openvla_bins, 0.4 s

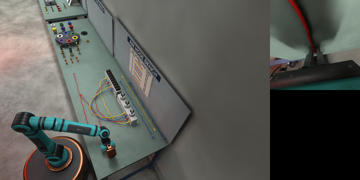R -197 549 1386, 24 94 22, 88 -31 35, 13. Base. Camera 1450, 9 -63 -77

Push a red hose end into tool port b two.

130 84 118 129 116 114 0 128 128 128
